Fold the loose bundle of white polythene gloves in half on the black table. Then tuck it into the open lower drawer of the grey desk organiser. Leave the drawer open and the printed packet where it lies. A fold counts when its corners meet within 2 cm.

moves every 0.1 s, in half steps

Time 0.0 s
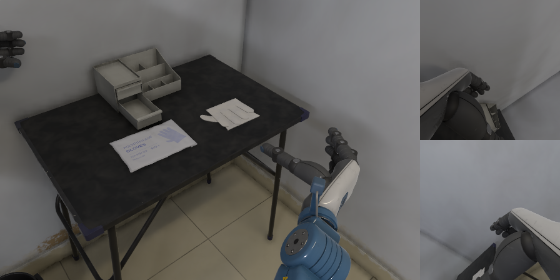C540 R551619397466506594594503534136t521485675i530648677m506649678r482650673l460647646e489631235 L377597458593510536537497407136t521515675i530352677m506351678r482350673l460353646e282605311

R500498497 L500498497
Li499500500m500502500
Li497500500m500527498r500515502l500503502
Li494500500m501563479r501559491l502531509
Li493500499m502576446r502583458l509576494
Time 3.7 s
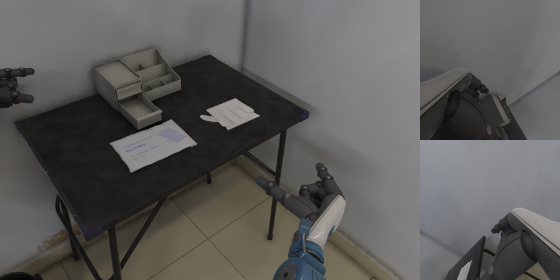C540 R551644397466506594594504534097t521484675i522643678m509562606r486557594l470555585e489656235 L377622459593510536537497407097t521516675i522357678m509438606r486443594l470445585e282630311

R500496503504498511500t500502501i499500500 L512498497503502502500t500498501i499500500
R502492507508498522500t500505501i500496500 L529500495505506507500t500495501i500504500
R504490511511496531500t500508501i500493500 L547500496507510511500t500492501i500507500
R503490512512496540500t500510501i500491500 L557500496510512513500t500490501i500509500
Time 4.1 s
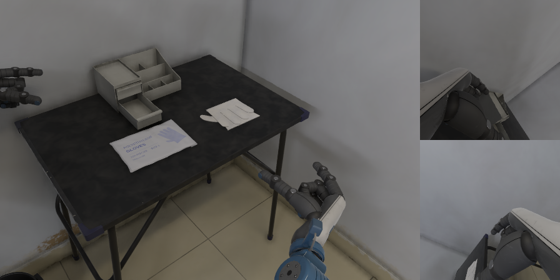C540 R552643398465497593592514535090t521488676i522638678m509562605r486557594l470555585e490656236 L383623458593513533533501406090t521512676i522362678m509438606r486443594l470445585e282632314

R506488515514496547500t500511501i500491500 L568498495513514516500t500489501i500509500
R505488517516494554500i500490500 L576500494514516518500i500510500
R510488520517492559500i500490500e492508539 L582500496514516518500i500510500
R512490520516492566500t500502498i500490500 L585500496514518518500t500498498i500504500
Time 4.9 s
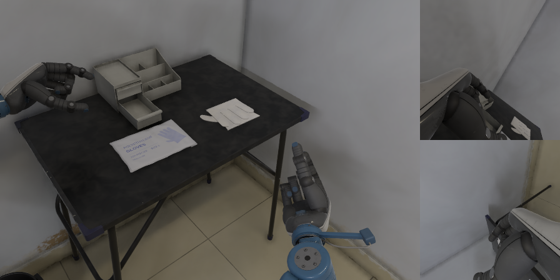C540 R558638408485447583537575555054t522511677i522610678m509562605r486557594l470555585e487658251 L418625456593533516507526404064t522494677i522378678m509438605r486443594l470445585e287642340

R519508528508488583500t500511500i500490500 L585500496512518520500t500499500i500501500m500501500r499500500l500500499
R516512528508488583500t500511500i500489500 L585500498514518518500t500497500i500498500m500500501
R513516528506486583500t500511500i500494500 L584502500514518518500t500501500i500497500m500500501r500500501l500500501e525508604
R513520528504486585500t500511500i500494500 L584502503512518520500t500498500i500498500e523502613
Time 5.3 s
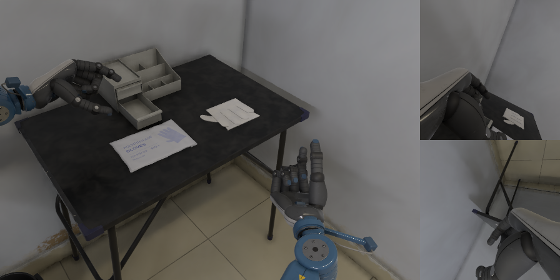C540 R562640414512441580484578560035t522524677i522599678m509562605r486557594l470555585e489657258 L435627456590544507491535407061t522491677i522379678m509438606r486443594l469445584e291645358

R511522529502486585500t500511500 L585502506512518520500e528496619
R504524531500484584500t500511500 L585504508512518520500
R499526530498484583500t500503500i500495499l500500499e522484533 L583506514510518520500
R496528530496484583500t501510498i501487497m500500496r500501497l500501497e524482534 L582506519508518519500
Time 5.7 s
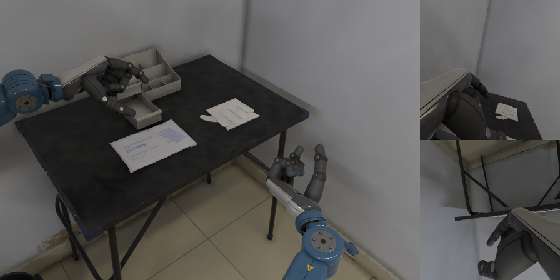C540 R564647421536456582437554556022t522534677i522594678m509562605r486557594l470555584e493654264 L452629458583555500474539411060t522489677i521378678m509438606r486443594l469445585e298644382

R492530529493482583500t499501500i499500500m500500501r499500500l501500500e535476527 L580508525508518519500
R491528528491482582500t500501500m500500501l500500501e552468518 L579510529508518519500
R485530526488482583500t499498501e549468518 L578510533507518521500
R479528524488480583500e540470527 L577510538505518519500
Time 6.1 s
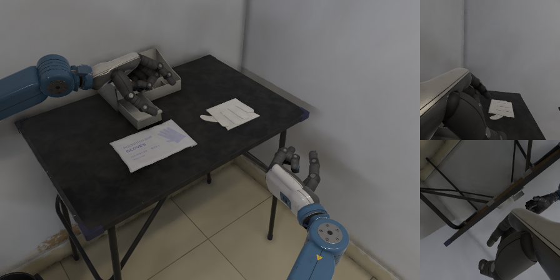C540 R562655427543487589411511545021t521537677i522595678m509562605r485557594l469555585e501649268 L469633464574566493458538418060t522489677i521378678m509438606r486443594l469445585e307636407

R474526523486480583500e532472533 L571512543504516518500
R472524519484480582500 L567514548502516517500
R469520516481480582500 L564514551502516517500
R468518515480480581500 L564512555502514517500
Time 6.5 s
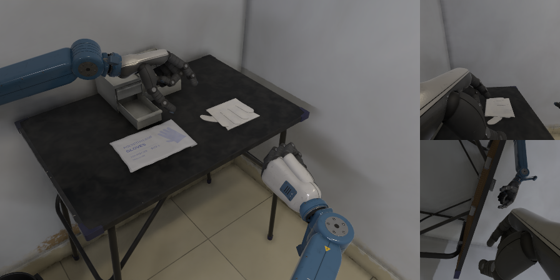C540 R555662432529520594414463534020t521537677i522595678m509562605r485557594l469556585e506644273 L482637474564575485443533424060t522489677i522378678m509438606r486443594l469445585e319625428

R467514512478480577500 L562514557500514516500
R467508510479480572500 L562514557499514514500
R469504506478482567500 L561516558499512517500
R471502505480482561500 L562516557500512516500
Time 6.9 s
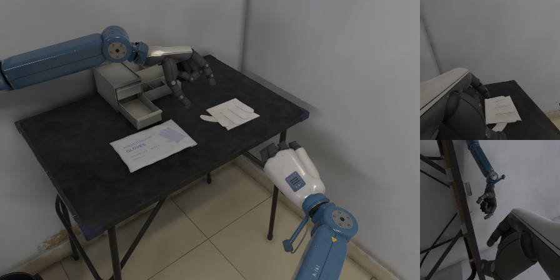C540 R548666434500543590437430533020t521537677i522595678m509562605r485557594l469556585e511639279 L494642486552582478432524430060t522489677i522378678m509438606r486443594l469445585e335617441

R476500501481484554500 L562514557500512516500
R479498501483486545500 L560514553499512514500
R483496499483490538500 L553510546500510513500
R484494498485490532500 L544510537503508510500
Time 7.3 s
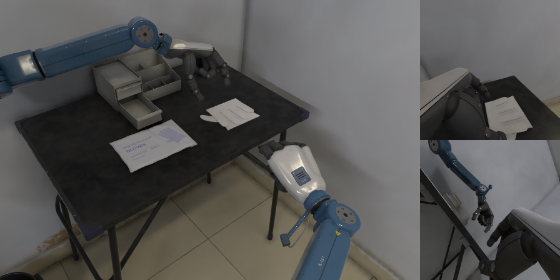C540 R542666434478550584458418538020t521537677i522595678m509562605r485557594l469556585e514634285 L505646496541587472424516437060t522489677i522378678m509438606r486443594l469445585e355613447

R488496496487492526500 L532506528502506507500
R491494498492494519500 L524504519501504506500
R494496498497498510500
R497496498 L506498499
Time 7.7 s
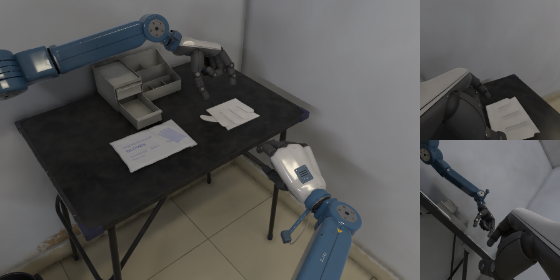C540 R540666434469551580467415541020t521537677i522595678m509562605r485557594l469556585e515633287 L509647500537588471421513440060t522489677i522378678m509438606r486443594l469445585e365611448

R498498496500500500500 L500496497503498500500
hold
hold
R500496497
hold
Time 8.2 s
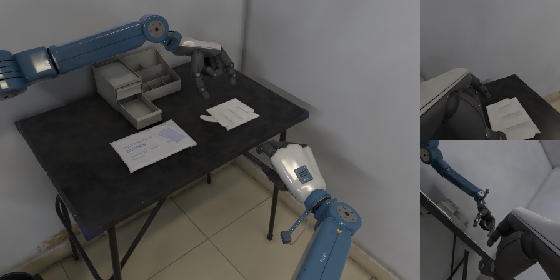C540 R540666434469551580467415541020t521537677i522595678m509562605r485557594l469556585e515633287 L509647500538588472422514439060t522489677i522378678m509438606r486443594l469445585e365611448

L499494494
hold
hold
hold
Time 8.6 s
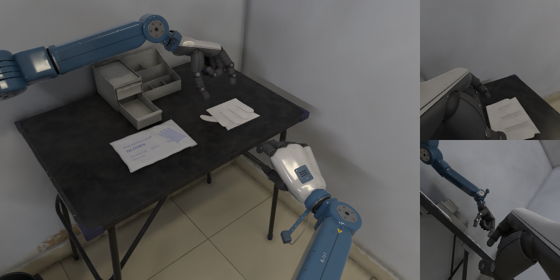C540 R540666434469551580466415541020t521537677i522595678m509562605r485557594l469556585e515633287 L509647500538588472422514439060t522489677i522378678m509438606r486443594l469445585e364611448

L502506504494502501500
L505520509487504500500
L512536517479504501500
L516546518475504503500
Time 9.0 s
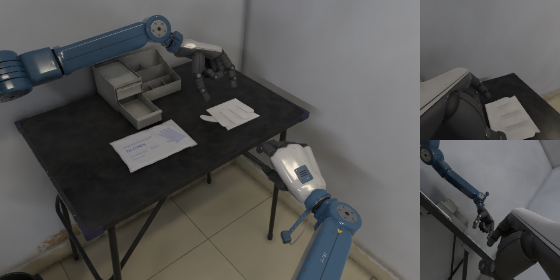C540 R540666434469551580466415541020t521537677i522595678m509562605r485557594l469556585e515633287 L510651501537586464420509440060t522489677i522378678m509438606r486443594l469445585e370611447

L515546517478504503500
L510542510486504502500
L503534505494500501500
L502524501
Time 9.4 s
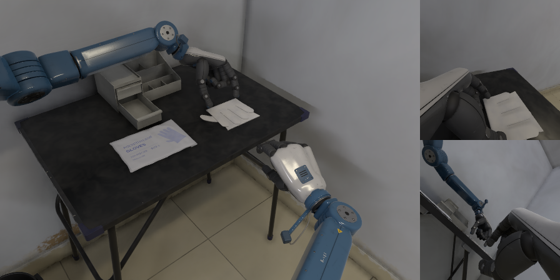C540 R541666434469551580467415541020t521537677i522595678m509562605r485557594l469556585e515633287 L512660504535580452419500442060t522489677i522378678m509438606r486443594l469445585e381611446

L498512499
hold
hold
hold
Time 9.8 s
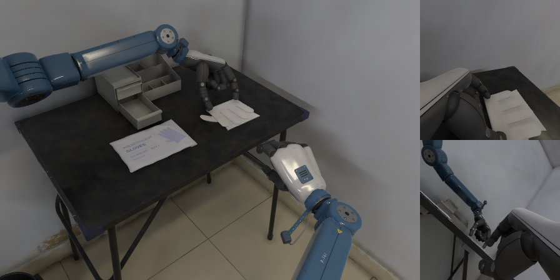C540 R541666434469551580467415541020t521537677i522595678m509562605r485557594l469556585e515633287 L512662504535581453419500441060t522489677i522378678m509438606r486443594l469445585e381612445

hold
L500500497
L500502497
L500504497
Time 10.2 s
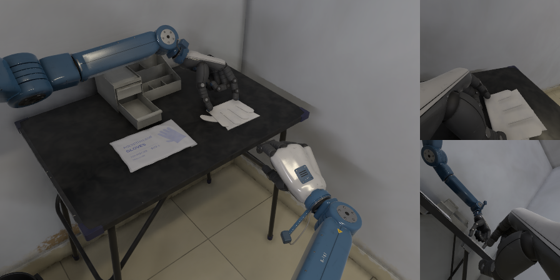C540 R541666434469551580467415541020t521537677i522595678m509562605r485557594l469556585e515633287 L512663504535581453419501441060t522489677i522378678m509438606r486443594l469445585e382612445

L498502496
L498500496t500495500i500506500m500500498r500499498l501500498
Lt500490500i501511500m500501495r500500496l501499496
Lt500487499i501513499r500500496
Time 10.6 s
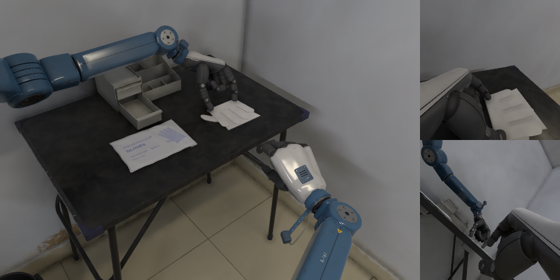C540 R540666434469551580466415541020t521537677i522595678m509562605r485557594l469556585e515633287 L512663504535581453419500441050t523483677i522386678m509439602r486443591l470444582e382612445

Lm500500495r500500496l501499496
Lt499493499i500506499m500500495r500500496l501499496
L500498497i499503500r500500496
Lm500500496r500499496l500499497
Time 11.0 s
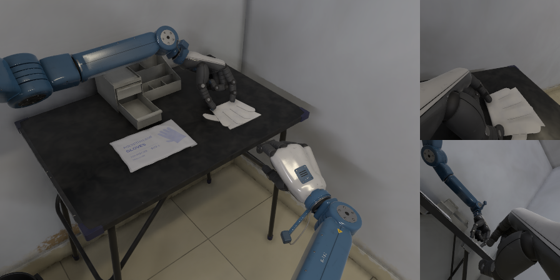C540 R540666434469551580466415541020t521537677i522595678m509562605r485557594l469556585e515633287 L512663504535581453419500441038t523475676i522393677m509439596r486443586l470443577e382612445

Lm500499498r499498498l500500499
Lm500499500r499498500
Lt499503501i500496501m500500503r499500502l501501502
Lt499510501i500489501m500500507r500501506l500501502
Lt499515500i500484500m500500509r500501507l500501502
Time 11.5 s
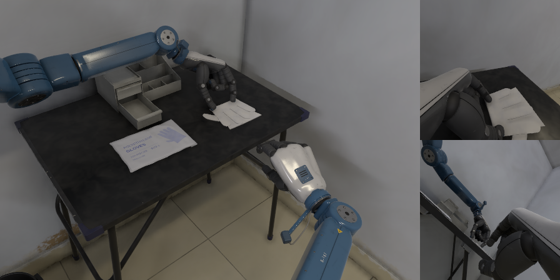C540 R541666434469551580467415541020t521537677i522595678m509562605r485557594l469556585e515633287 L512663504535581453419501441042t523478677i522390678m509438598r486442587l470443578e382612445

Lt498514500i499486500m500500507r500501506l500501502
Lt498511499i499489499r500500503l500500502
Lt499505500r500500502l501500502
Lt500501500i500496499l501500502
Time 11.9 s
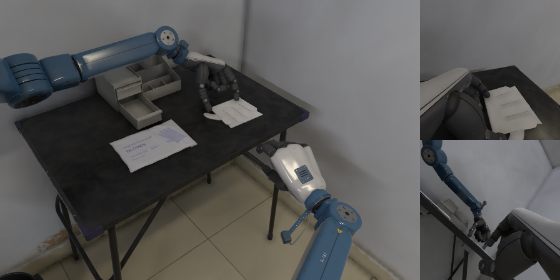C540 R540666434469551580467415541020t521537677i522595678m509562605r485557594l469556585e515633287 L512663504535581453419501441065t521492676i521374678m509438605r486443593l469444581e382612445

Li500498500l501500502
Lt500499500i499500500l500500503
Lt499498500i499501500
Li500502500
Lt500498500l501500501
